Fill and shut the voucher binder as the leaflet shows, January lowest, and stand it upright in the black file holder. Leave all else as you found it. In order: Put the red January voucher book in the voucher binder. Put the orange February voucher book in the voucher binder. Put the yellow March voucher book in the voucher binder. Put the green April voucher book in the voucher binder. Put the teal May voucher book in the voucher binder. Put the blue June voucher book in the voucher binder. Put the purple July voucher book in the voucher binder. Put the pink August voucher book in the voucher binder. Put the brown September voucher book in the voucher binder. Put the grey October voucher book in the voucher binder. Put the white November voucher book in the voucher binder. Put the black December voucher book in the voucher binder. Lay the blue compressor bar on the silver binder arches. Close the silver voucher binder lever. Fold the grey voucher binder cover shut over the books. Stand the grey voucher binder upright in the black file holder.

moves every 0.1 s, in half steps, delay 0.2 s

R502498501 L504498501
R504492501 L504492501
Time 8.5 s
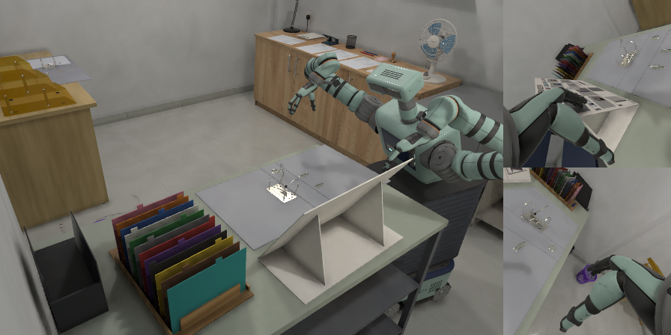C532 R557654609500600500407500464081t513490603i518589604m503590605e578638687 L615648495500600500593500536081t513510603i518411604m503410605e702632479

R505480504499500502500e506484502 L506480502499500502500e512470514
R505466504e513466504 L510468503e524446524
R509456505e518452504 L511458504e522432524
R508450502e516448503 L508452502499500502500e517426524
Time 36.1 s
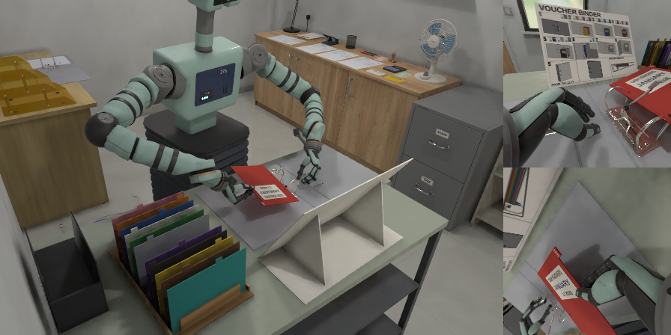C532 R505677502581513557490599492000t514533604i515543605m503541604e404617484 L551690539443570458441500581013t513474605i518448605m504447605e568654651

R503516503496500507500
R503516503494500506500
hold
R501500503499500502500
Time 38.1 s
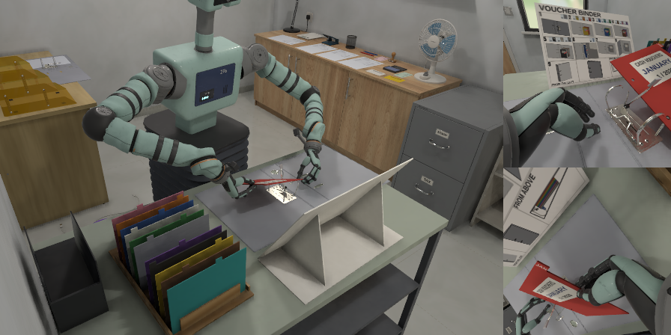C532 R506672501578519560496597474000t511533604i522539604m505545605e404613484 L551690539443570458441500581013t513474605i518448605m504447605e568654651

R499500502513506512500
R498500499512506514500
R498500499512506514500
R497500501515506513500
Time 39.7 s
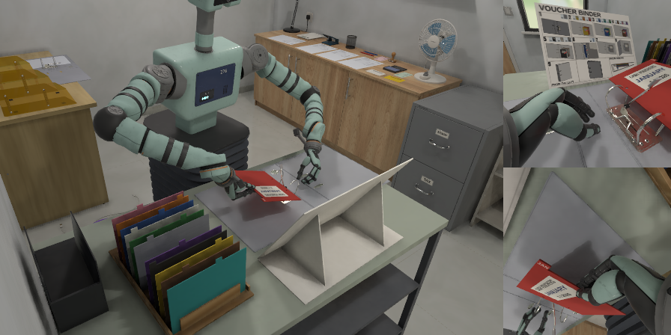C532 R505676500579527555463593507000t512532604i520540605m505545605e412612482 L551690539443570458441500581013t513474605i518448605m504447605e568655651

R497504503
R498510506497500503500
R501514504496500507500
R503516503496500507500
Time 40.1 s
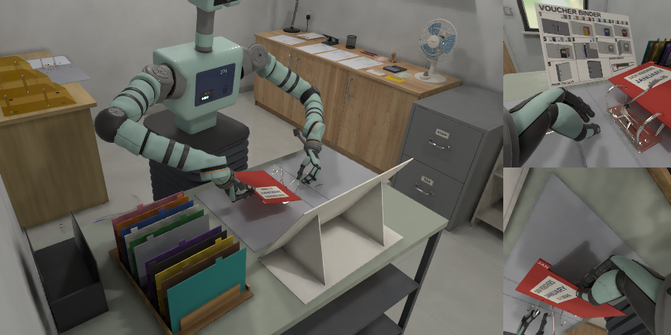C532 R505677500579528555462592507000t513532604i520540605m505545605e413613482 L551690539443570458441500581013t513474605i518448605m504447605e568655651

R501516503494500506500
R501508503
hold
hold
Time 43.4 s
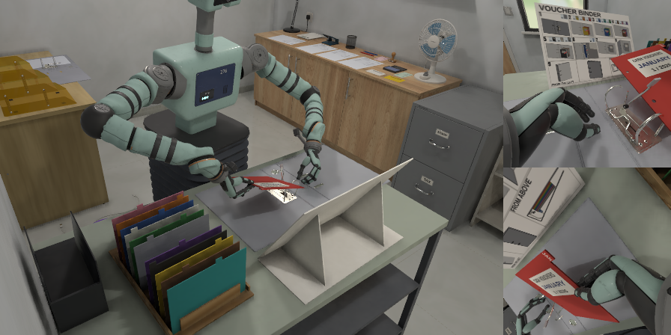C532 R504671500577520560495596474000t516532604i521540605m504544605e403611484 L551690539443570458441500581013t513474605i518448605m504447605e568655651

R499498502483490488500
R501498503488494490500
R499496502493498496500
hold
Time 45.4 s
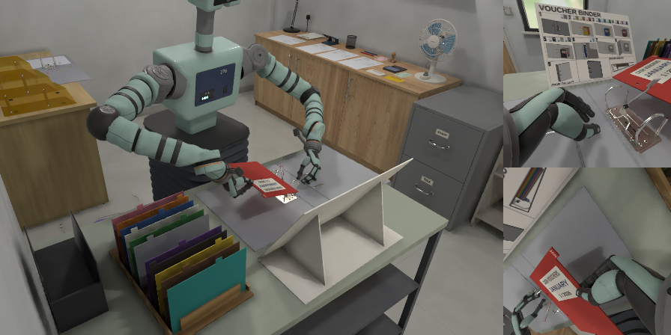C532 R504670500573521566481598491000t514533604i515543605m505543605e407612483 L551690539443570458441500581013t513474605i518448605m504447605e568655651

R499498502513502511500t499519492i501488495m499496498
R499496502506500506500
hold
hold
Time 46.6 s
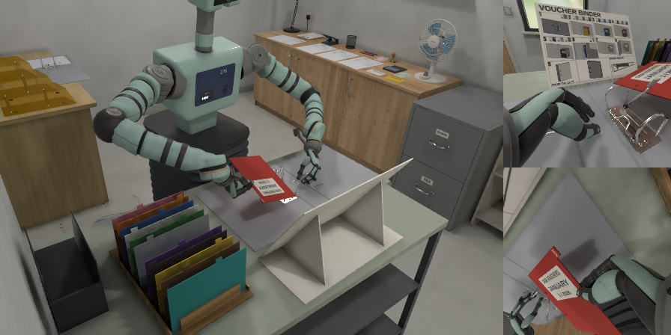C532 R504671500571521567469595504000t513533604i518542606m504544605e411613482 L551690539443570458441500581013t513474605i518448605m504447605e568655651

R500500500488500492500t501520492i496495498
R502500501485500489500
R502500501481500488500t504520491i497493497
R501500503479498487500
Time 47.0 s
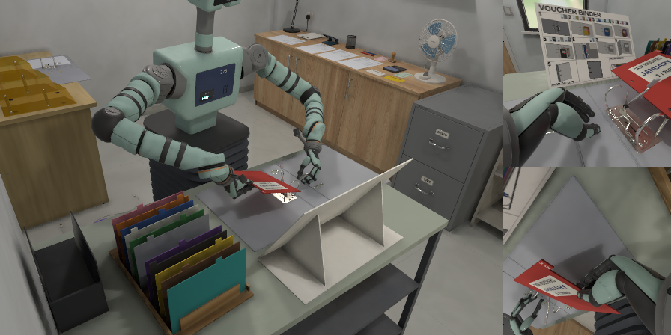C532 R505671500572522566473596498000t510532604i519540605m504545605e410612482 L551690539443570458441500581013t513474605i518448605m504447605e568655651

R501502503481498488500
R502502501485500489500
R502500501488500492500
R499498502493500496500
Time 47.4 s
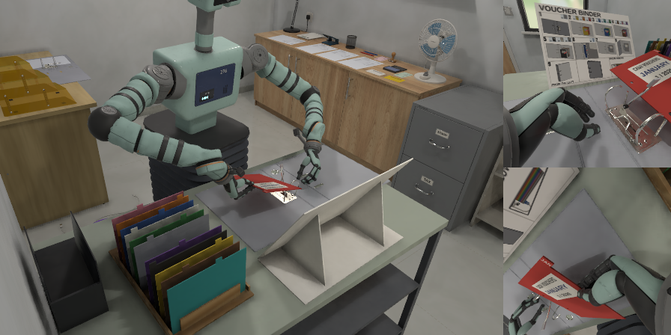C532 R505672500574524563482597483000t511533604i518541605m504545605e408612483 L551690540443570458441500581013t513474605i518448605m504447605e568655651

Rt504519492i498490496
hold
hold
hold
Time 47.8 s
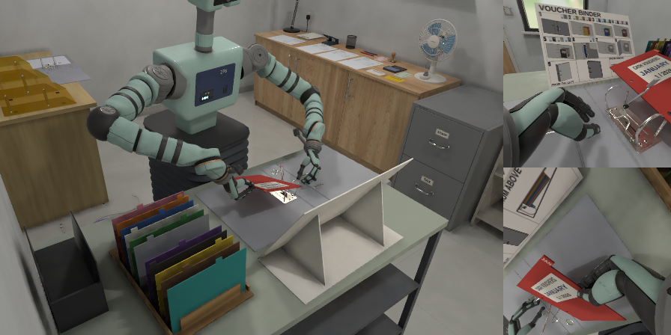C532 R505673500575525562485597479000t511533604i518541605m504545605e407612483 L551690539443570458441500581013t513474605i518448605m504447605e568655651

R499496502501502503500t505519492m500492496
R501496503505502504500
R501496503509502505500
R499496502509502505500
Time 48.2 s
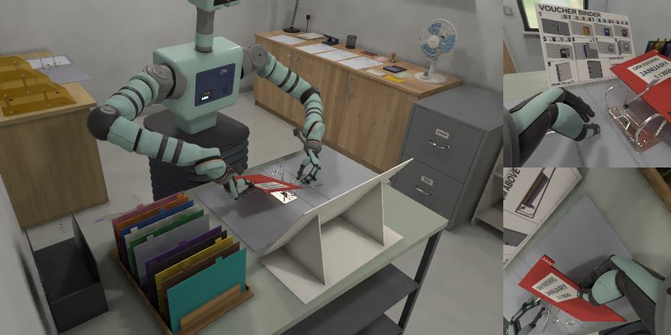C532 R506673500575525561484597480000t511533604i518541605m503544605e407612483 L551690539443570458441500581013t513474605i518448605m504447605e568655651

R499496504506502506500
R499496502506504506500
R499496502507504504500
R499496502507502504500t506520491
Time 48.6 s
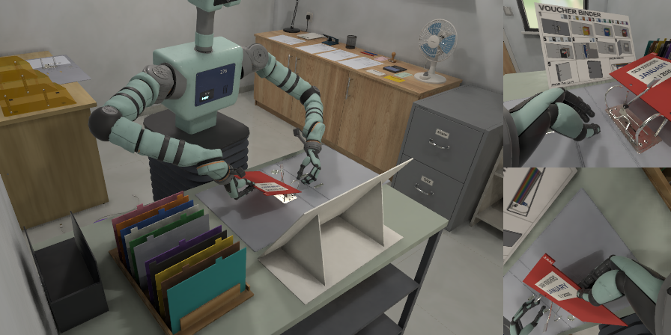C532 R506672500575525562479597487000t511533604i518541605m502544605e408612483 L551690539443570458441500581013t513474605i518448605m504447605e568655651

hold
hold
hold
hold
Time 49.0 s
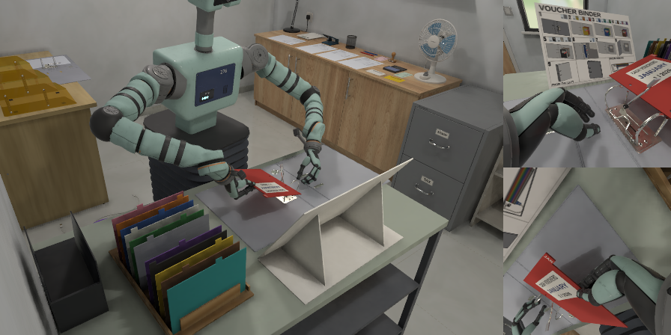C532 R506672500575524562476597491000t512532604i518541605m502544605e409612483 L551690539443570458441500581013t513474605i518448605m504447605e568655651

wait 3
R501500504
R501504504502502501500
R501504504
R499504502
R499504502
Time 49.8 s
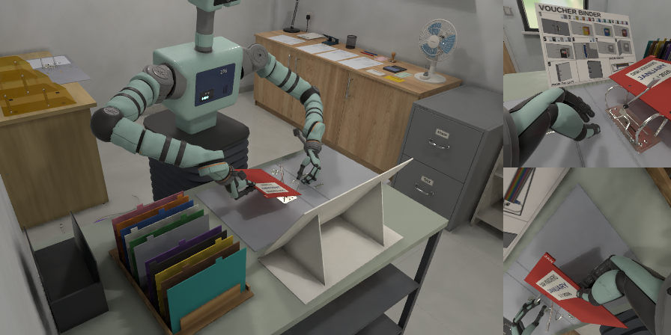C532 R506673500575524561476597491000t512532604i518541605m502544605e409612483 L551690539443570458441500581013t513474605i518448605m504447605e568655651

R499504502
R497504503
R497502503e504498499
R499502502
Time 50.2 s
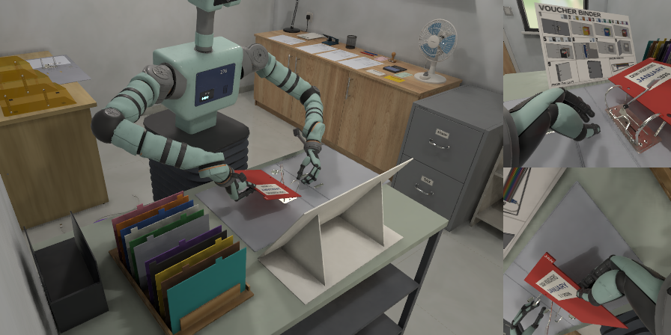C532 R506675500575524561476597492000t512532604i518541605m502544605e410613483 L551690539443570458441500581013t513474605i518448605m504447605e568655651

R501502498
R500502500
R499500504
R497500503
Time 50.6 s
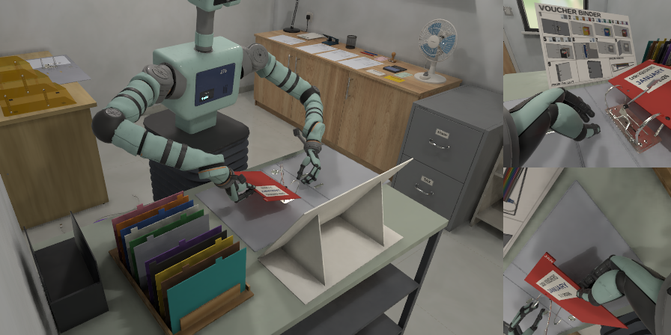C532 R506676500575524561476597492000t512532604i518541605m502544605e410613483 L551690540443570458441500581013t513474605i518448605m504447605e568654651

R497502501
R500504500
R499506502
R499506504
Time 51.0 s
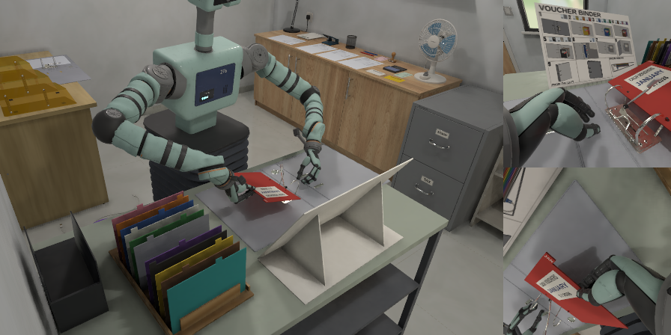C532 R506677500575524561476597492000t512532604i518541605m502544605e411614482 L551690539443570458441500581013t513474605i518448605m504447605e568654651

R499506504
R499504502
hold
hold
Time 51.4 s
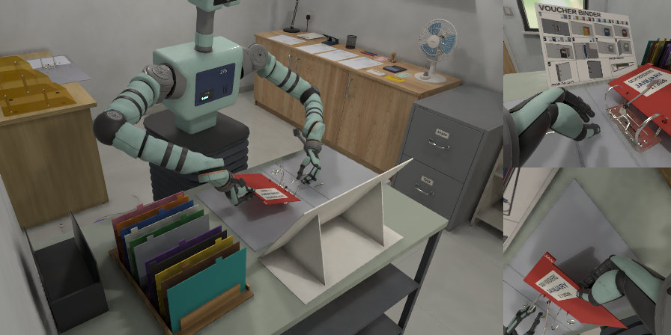C532 R506679500575524561476597492000t512533604i518541605m502544605e411615483 L551690539443570458441500581013t513474605i518448605m504447605e568654651

hold
R503504505494500505500
R505512506491502510500t506520491m502492495
R503506505493502508500
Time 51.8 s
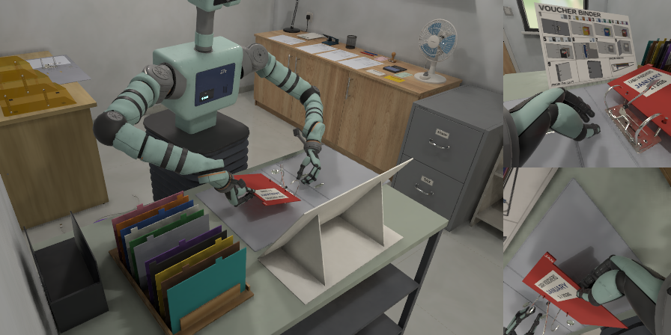C532 R506680500575525561475597491000t512533604i518541605m502544605e411615483 L551690539443570458441500581013t513474605i518448605m504447605e568654651

R501500503497500503500
Rm500494497
R497496501
R497498501497498501500t504516494i499492497m500496498
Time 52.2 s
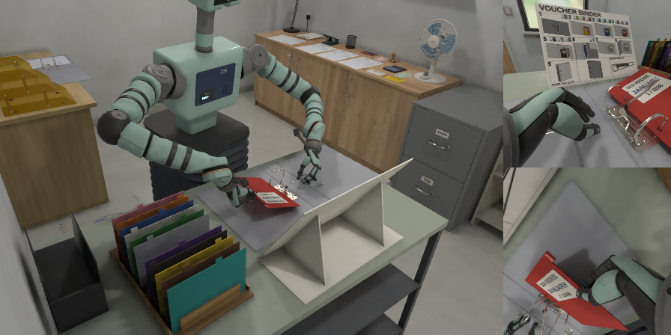C532 R507682501574531559471595487000t513532604i518541605m504543604e413614482 L551690540443570458441500581013t513474605i518448605m504447605e568654651

R499506502490494512500t501505498i500497499m500498499
R501516503481488521500t500499500i500501500m501500500
R500524500472480523500t500499500m500501500
R499526497467474523500t500498500i500502501m500502500
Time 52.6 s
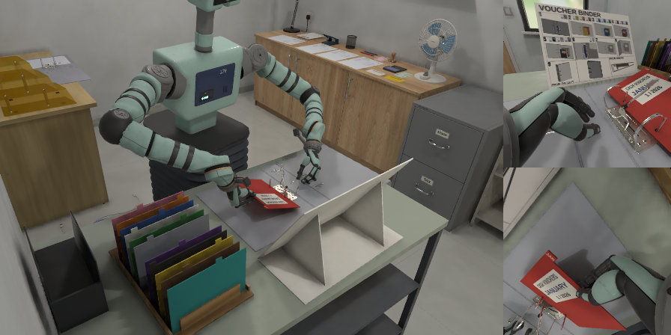C532 R507683501570538560466592481000t512532604i518542605m504544605e415614482 L551690539443570458441500581013t513474605i518448605m504447605e568654651

R499522497469470517500t501498500i500504501m500503500
R499516497475468511500t501495500i500507500m501506500
R490508493486472506500t501494500i500509499m500506501
R481498486493478502500i500514499m500505500
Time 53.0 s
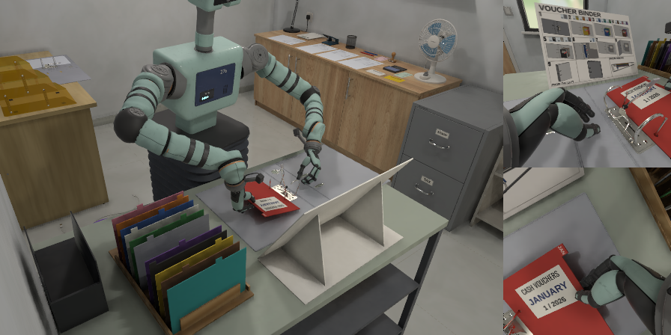C532 R506690500551560562461580454004t512528604i518544606m504546605e425612481 L551690539443570458441500581013t513474605i518448605m504447605e568654651

R476480484493480502500t500499500i500507499m499503500
R476460484490478505500t500502500i500502500m499502500
R477436486483472507500
R480418490478468510500
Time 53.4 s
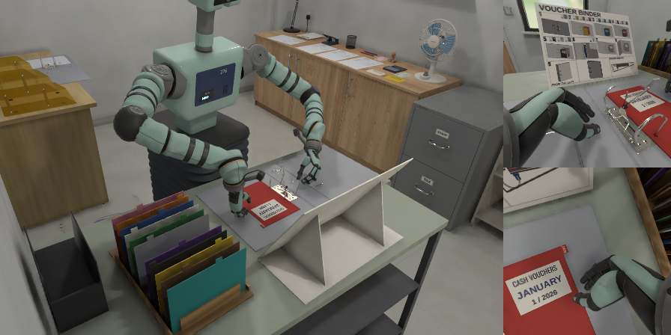C532 R502688496537566565468575442017t513524604i518555605m504552605e425611481 L551690539443570458441500581013t513474605i518448605m504447605e568654651

R478410489476468509500
R475410486474468509500
R466414481473466506500
R457420476473466506500
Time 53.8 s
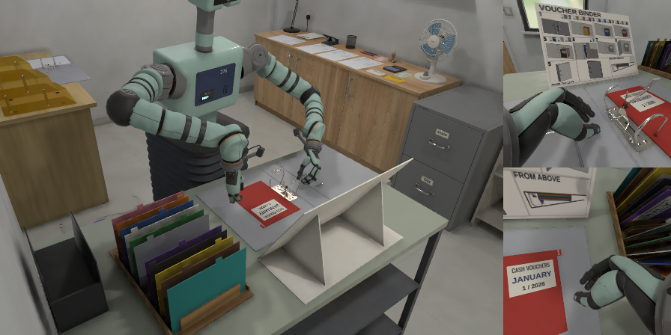C532 R496671493518579559480562424014t513526604i518553605m503552605e422600482 L551690540442570458441500581013t513474605i518448605m504447605e568654651

R448426471473468504500
R442430465474468502500
R438434463475466500500
R438440465475466500500
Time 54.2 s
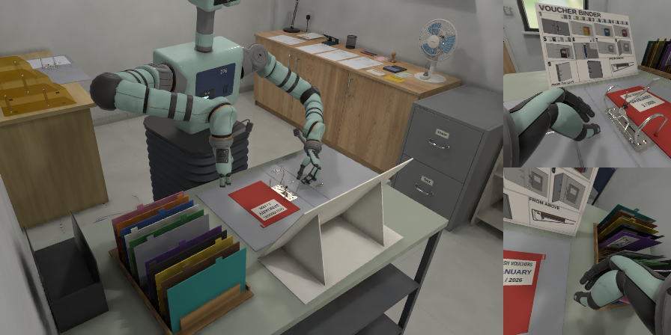C532 R486655486503590544499544410014t513526604i518553605m503552605e412590485 L551690540442570458441500581013t513474605i518448605m504447605e568654651

R436456463475466498500
R433474460476466497500
R431492459479466493500
R430504457480464491500
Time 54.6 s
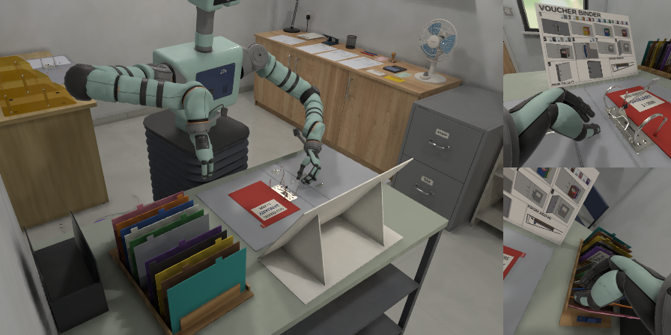C532 R470644475495597522528523407014t513526604i518553605m503552605e390587493 L551690540442570458441500581013t513474605i518448605m504447605e568654651

R428510456480464491500
R429512459482466492500
R439522466483468493500
R452534472485474493500
